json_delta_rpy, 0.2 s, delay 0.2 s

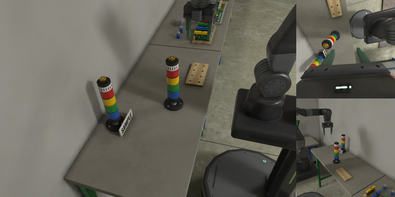R 354 -14 408, 0 1 -100, -99 12 0, 70. Base. Camera 200 856 911, 31 -66 -69, -94 -34 -10

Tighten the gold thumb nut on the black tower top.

{"done": true}
